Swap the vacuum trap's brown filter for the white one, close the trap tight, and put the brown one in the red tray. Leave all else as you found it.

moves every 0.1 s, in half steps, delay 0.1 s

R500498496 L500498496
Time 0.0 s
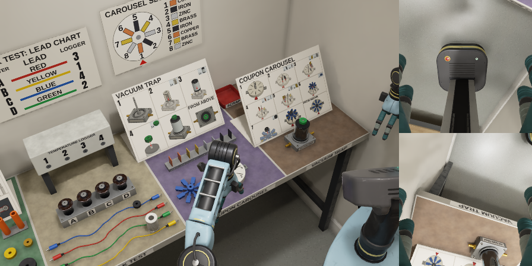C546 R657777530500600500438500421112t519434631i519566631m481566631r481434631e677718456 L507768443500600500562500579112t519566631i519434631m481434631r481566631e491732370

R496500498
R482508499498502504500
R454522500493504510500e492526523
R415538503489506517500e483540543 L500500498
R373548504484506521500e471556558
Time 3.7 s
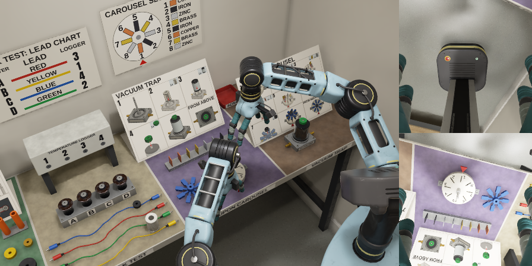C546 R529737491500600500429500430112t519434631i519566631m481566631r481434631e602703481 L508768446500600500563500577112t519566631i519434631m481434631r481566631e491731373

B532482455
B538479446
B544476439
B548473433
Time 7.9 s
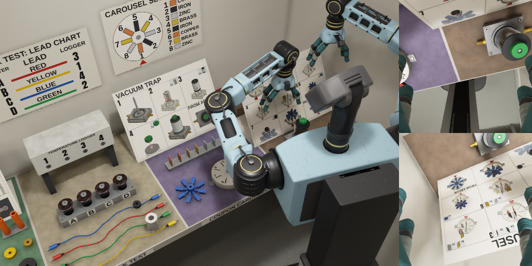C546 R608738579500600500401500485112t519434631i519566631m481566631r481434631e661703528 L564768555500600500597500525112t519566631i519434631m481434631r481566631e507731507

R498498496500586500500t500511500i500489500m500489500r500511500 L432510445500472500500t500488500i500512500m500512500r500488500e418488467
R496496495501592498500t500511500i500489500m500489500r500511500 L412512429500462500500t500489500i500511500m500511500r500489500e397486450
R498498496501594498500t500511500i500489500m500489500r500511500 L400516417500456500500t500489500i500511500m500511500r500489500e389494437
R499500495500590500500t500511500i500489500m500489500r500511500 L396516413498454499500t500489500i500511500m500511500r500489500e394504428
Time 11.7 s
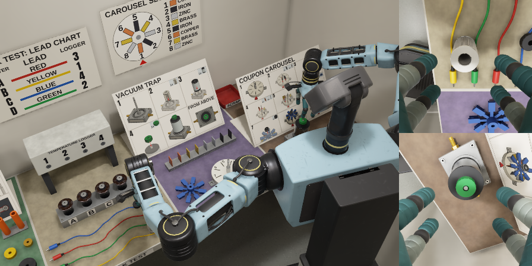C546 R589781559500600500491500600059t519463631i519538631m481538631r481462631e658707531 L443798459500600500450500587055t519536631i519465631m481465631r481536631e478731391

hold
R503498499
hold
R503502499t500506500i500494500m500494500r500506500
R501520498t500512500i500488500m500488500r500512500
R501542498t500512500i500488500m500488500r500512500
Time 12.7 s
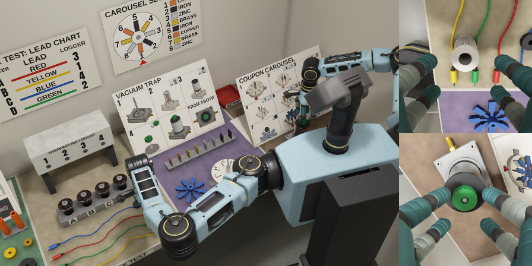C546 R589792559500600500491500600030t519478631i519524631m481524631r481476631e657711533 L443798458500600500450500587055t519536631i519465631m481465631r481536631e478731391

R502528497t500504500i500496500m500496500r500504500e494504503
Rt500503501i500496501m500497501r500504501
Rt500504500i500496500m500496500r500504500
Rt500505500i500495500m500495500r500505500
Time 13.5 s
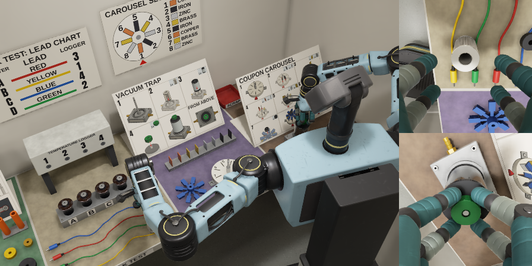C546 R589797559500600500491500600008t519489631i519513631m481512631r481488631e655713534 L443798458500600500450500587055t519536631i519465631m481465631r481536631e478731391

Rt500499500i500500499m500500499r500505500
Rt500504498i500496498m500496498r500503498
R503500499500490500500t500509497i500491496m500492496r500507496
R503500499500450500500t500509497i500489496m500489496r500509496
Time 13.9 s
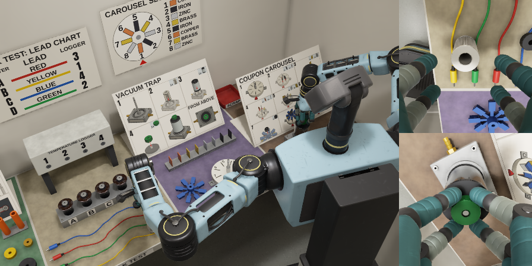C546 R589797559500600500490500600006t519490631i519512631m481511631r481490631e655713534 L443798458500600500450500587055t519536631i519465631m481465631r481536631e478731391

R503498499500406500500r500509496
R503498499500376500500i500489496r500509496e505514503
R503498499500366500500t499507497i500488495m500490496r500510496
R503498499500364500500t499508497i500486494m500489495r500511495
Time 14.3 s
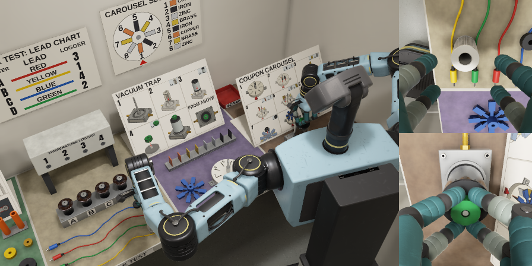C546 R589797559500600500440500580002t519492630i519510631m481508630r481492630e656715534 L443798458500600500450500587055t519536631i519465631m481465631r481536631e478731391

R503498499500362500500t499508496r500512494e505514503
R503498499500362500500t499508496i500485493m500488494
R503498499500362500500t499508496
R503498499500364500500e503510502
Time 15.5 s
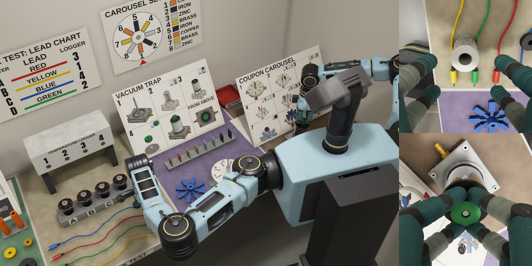C546 R589797559500600499497499400000t519494630i519509630m481507630r481493630e659722535 L443798458500600500450500587055t519536631i519465631m481465631r481536631e478731391

R504496500500362500500e502506501
R504496500502362501500 L503498499
R504496500502372501500t499507497i500487494m500489495r500511495
R504498500500410500500t499502498i500493496m500495497r500506497
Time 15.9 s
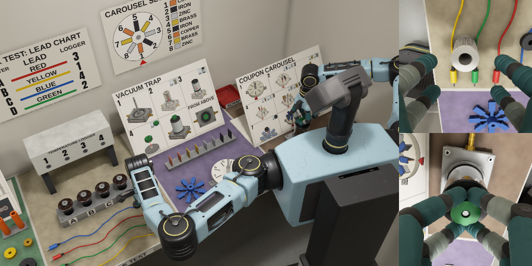C546 R589797559500600500572500430000t520494630i519509630m481507630r481493630e659723535 L443798458500600500450500587055t519536631i519465631m481465631r481536631e478731391

R504498500500460500500t499494500i500502499m500504500r500496500e497500501
R504498500500532500500t499490501i500508500m500510501r500491501
R503496499502588501500t499490501i500509501m500511501r500490501e498490499
R502498501502624501500t499492502i500508502m500511502r500490502
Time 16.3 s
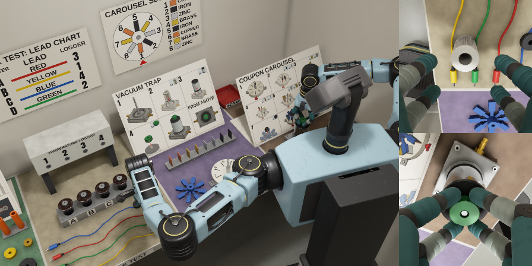C546 R589797559501600500582499442011t519486630i519513630m481512630r481488630e660724535 L443798458500600500450500587055t519536631i519465631m481465631r481536631e478731391

R502500501500636500500t500497501i500503501m500505501r500493501e497486498
R503500499500640500500m500501500r500498500
R502498497500638500500t500501500m500499500r500501500
R502498497500638500500e496490500
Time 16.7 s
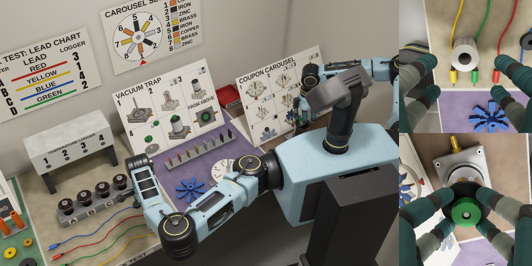C546 R589797559500600500515500401021t519481632i519518631m481519631r481481631e659722535 L443798459500600500450500587055t519536631i519465631m481465631r481536631e478731391

R501498498500638500500
R503500499500640500500e494486499
R503500499500640500500
R503500499500638500500e497488498
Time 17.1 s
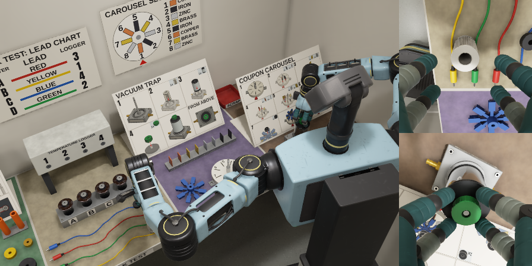C546 R589797559500600500437500422020t518482631i519518631m481518631r481482631e659720535 L443798458500600500450500587055t519536631i519465631m481465631r481536631e478731391

R503498499500638500500
R503498499500638500500e497488498
R504498498500638500500
R502498497502638501500e493480496
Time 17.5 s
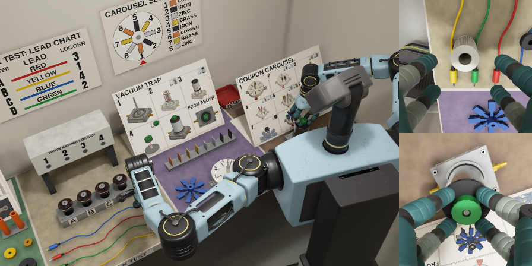C546 R589797559500600500400500494020t518482631i519518631m481518631r481482631e658719535 L443798458500600500450500587055t519536631i519465631m481465631r481536631e478731391

R501498498502638501500
R501500498500638500500
R503500499499640502500e492486498
R503500499499640502500
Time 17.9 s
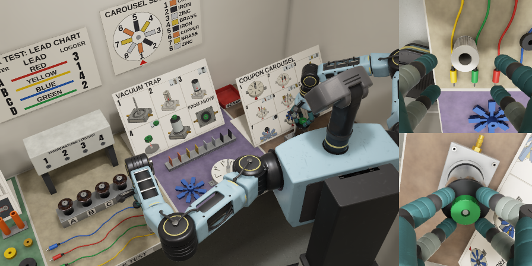C546 R589797559500600500429500570020t518482631i519518631m481518631r481482631e657716534 L443798458500600500450500587055t519536631i519465631m481465631r481536631e478731391

R503498499502638501500
R504498498500638500500e489480496
R502498497500638500500
R503498499500638500500e497500501
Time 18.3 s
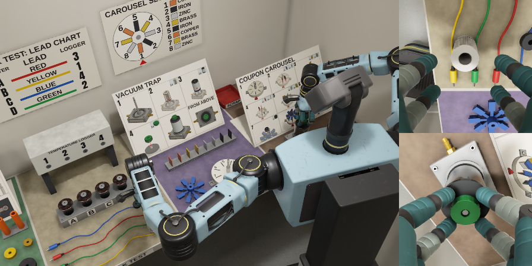C546 R589797559500600500504500600020t518482631i519518631m481518631r481482631e656713534 L443798458500600500450500587055t519536631i519465631m481465631r481536631e478731391

R503500499500638500500
R503500499500638500500
R503500499500638500500t500506500i500494500m500495500r500505500e490484497
R501498498501638498500
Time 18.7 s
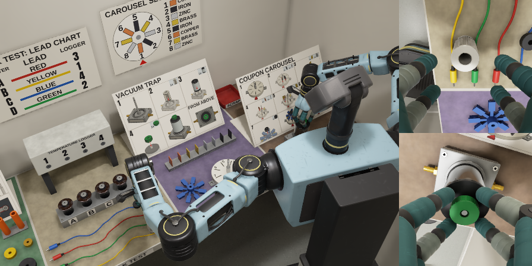C546 R589797559500600500576500564019t518482632i519518631m481518631r481482631e655713534 L443798459500600500450500587055t519536631i519465631m481465631r481536631e478731391

R501498498501628498500t500506500i500494500m500495500r500505500
R501498498500588500500t500506500i500494500m500495500r500505500
R504500498502546501500t500502500i500494500m500495500r500505500
Rt500500499i500499500m500497500r500501500
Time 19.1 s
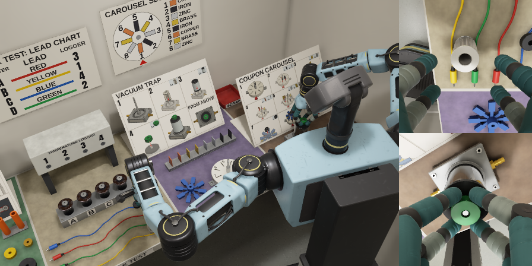C546 R589797559500600500600500503005t518489632i519511632m481512631r481488631e653710533 L443798458500600500450500587055t519536631i519465631m481465631r481536631e478731391

Rt500505497i500495497m500494497r500505497
R503500499t500510496i500490495m500490495r500510495
R503500499500488500500i500491496
R503498499500448500500i500491496e502504501
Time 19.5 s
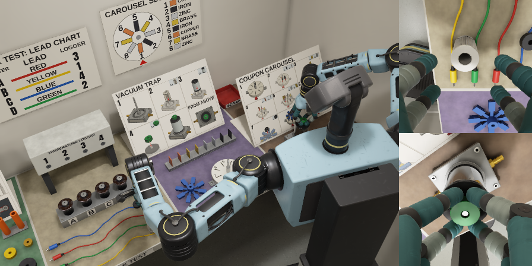C546 R589797559500600500600500499001t519491631i519508631m481510631r481490630e654709533 L443798459500600500450500587055t519536631i519465631m481465631r481536631e478731391

R503498499500406500500
R503498499500376500500
R504498498500366500500i500490495m500490495r500510495e509518505
R504498498500362500500t499507497i500488495m500489495r500512495
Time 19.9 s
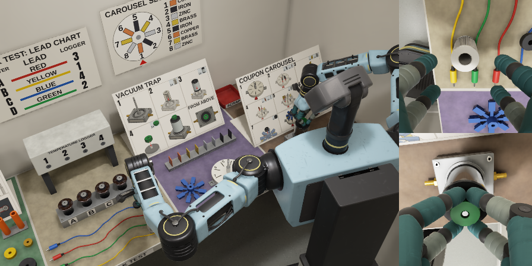C546 R589797559500600500586500552000t519493630i519508630m481509630r481490630e655711533 L443798458500600500450500587055t519536631i519465631m481465631r481536631e478731391

R504498498500362500500t499508496i500487494m500488494r500513494
R504496498500362500500e508514502
R504496498500362500500
R504496498500362500500
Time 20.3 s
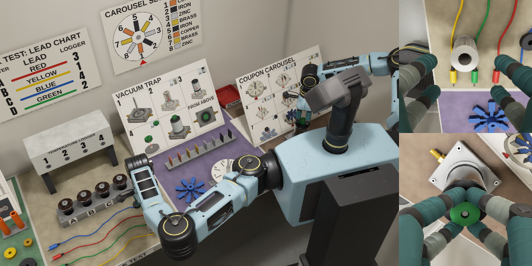C546 R589797559500600500520499598000t519493630i519508630m481509630r481490630e656714534 L443798459500600500450500587055t519536631i519465631m481465631r481536631e478731391

R504496498500362500500e505514503
R504498498500362500500
R504496500500362500500e503510502
R504496500500362500500
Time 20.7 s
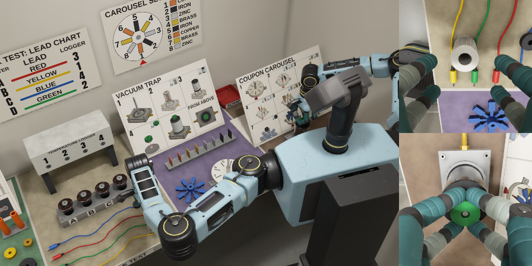C546 R589797559500600501441500581000t519494630i519508630m481509630r481490630e658717535 L443798458500600500450500587055t519536631i519465631m481465631r481536631e478731391

R504496500500362500500
R504496500500362500500e503510502
R504498500500362500500
R503496499500364500500
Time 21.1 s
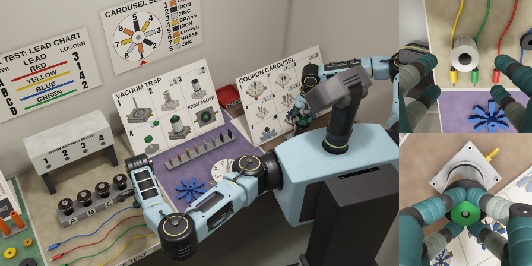C546 R589797559500600500401500511000t519494630i519508630m481509630r481491630e659720535 L443798458500600500450500587055t519536631i519465631m481465631r481536631e478731391

R503496499500364500500e502508501
R503496499500362500500
R503496499500362500500
R503496499500362500500e499506502
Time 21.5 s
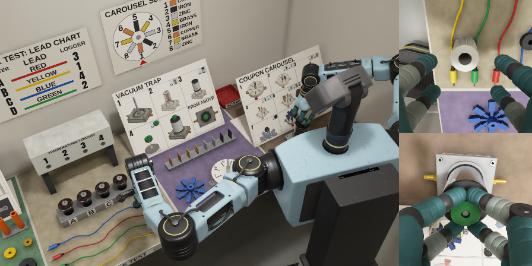C546 R589797559500600500424499435000t519494630i519508630m481509630r481491630e659721535 L443798459500600500450500587055t519536631i519465631m481465631r481536631e478731391

R503496499500362500500
R503496499502362501500
R503496499502362501500e502508501
R503496499502362501500
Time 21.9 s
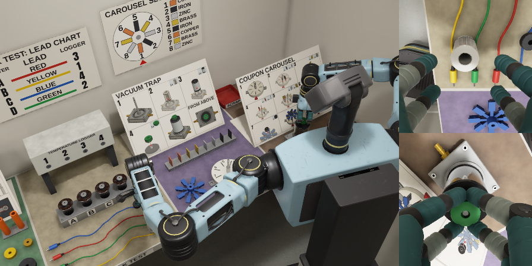C546 R589797559500600499497499400000t519494630i519508630m481509630r481491630e660723535 L443798458500600500450500587055t519536631i519465631m481465631r481536631e478731391

R503496499500362500500e500502500
R503496499500362500500
R503496499500372500500t499506497i500488494m500488495
R503496499502408501500t499502499i500494497m500493497r500507497
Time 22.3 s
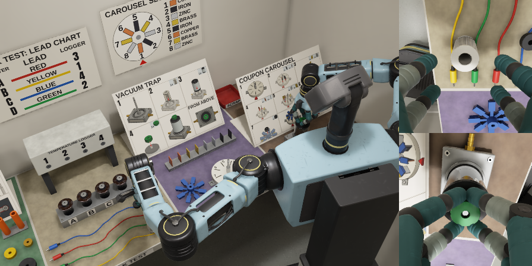C546 R589797559500600499571499430000t519494630i519508630m481509630r481491630e660724536 L443798459500600500450500587055t519536631i519465631m481465631r481536631e478731391

R503496499502460501500t500494501i500503500m500502500r500498500
R503498499500530500500t500490501i500509501m500508501r500492501e498492499
R503498499500588500500t499490501i500510501m500508501r500492501
R503498499500624500500t499492501i500509501m500508501r500492501
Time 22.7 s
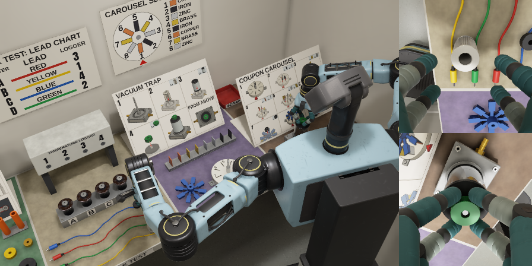C546 R589797559500600500581500442010t519486631i519513631m481514631r481486631e660725536 L443798458500600500450500587055t519536631i519465631m481465631r481536631e478731391

R504500498500636500500t500497500i500504500m500503500r500496500e498492499
R504500498500638500500i500501500r500499500
R502500497500638500500t500501500i500499500m500499500r500501500e496488500
R501500498500638500500
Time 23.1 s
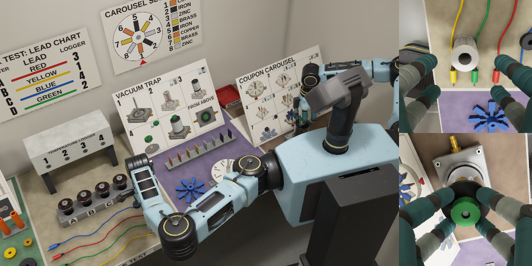C546 R589797559500600500515500401021t519482631i519519631m481518631r481481631e660723535 L443798459500600500450500587055t519536631i519465631m481465631r481536631e478732391

R501500498500638500500e496490500
R503500499500638500500
R503498499500640500500e497488498
R503498499500640500500
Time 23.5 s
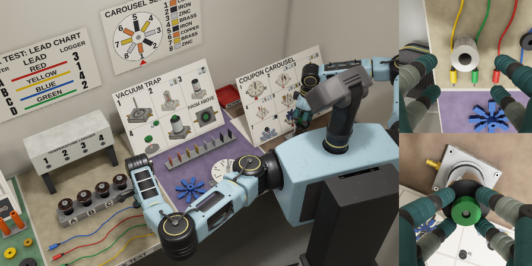C546 R589797559500600500437500422019t518482631i519518631m481518631r481482631e659722535 L443798458500600500450500587055t519536631i519465631m481465631r481536631e478731391

R503500499500638500500e494488499
R501500498500638500500
R501500498500638500500e494486499
R503498499500638500500
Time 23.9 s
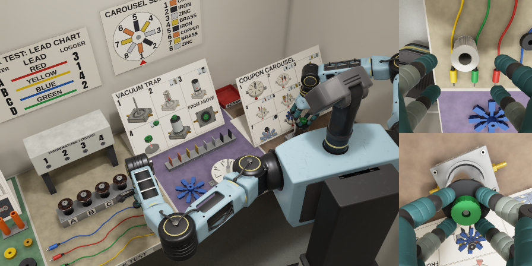C546 R589797559500600500400500495019t518482631i519518631m481517631r481482631e659720535 L443798458500600500450500587055t519536631i519465631m481465631r481536631e478732391

R503498499502638501500
R504500498502638501500e497488498
R504500498502640501500
R503498499499640502500e492484498
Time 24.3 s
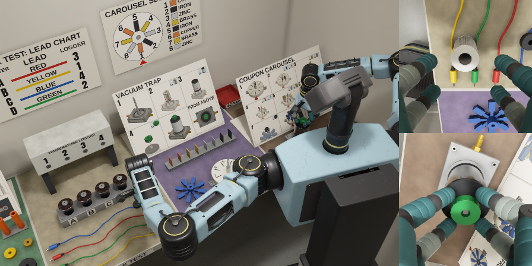C546 R589797559500600500429500570019t518482631i519518631m481517631r481482631e658718535 L443798458500600500450500587055t519536631i519465631m481465631r481536631e478731391

R501500498499638502500
R503500499500638500500
R504500498500638500500e490484497
R503498499500638500500
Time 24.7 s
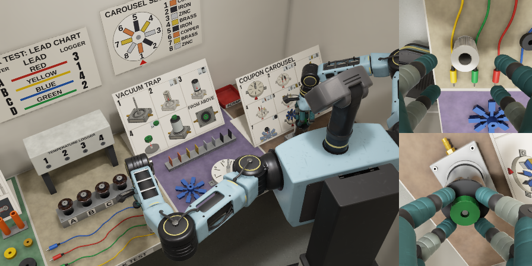C546 R589797559500600500504500600019t518482631i519518631m481517631r481482631e657716534 L443798458500600500450500587055t519536631i519465631m481465631r481536631e478731391

R501498498500638500500
R501498498500638500500e489480496
R501500498500638500500t500505500i500494500m500494500r500505500
R503500499501638498500
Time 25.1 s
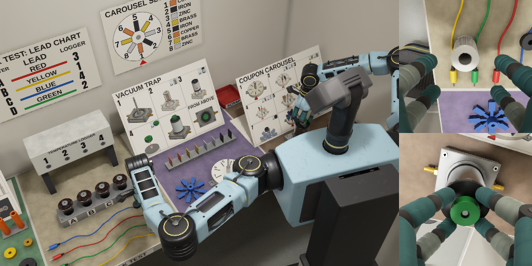C546 R589797559500600500577500564019t518483631i519517631m481517631r481483631e655713534 L443798458500600500450500587055t519536631i519465631m481465631r481536631e478732391

R504500498501628498500t500505500i500494500m500494500r500505500e489480496
R503498499500588500500t500505500i500494500m500494500r500505500
R503498499502544501500t500505500i500494500m500494500r500503500
Rt500502499i500497499m500496499r500503499
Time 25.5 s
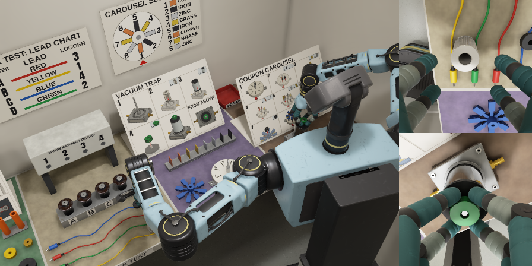C546 R589797559500600499600500503006t518488632i519510632m481511632r481488631e654710533 L443798458500600500450500587055t519536631i519465631m481465631r481536631e478731391

Rt500505497i500492496m500491496r500508496
R503500499500500500500t500508496i500487493m500486493r500513494
R503498499500490500500i500489494m500488494r500512495
R503498499500450500500t500506498i500491496m500490495r500510496
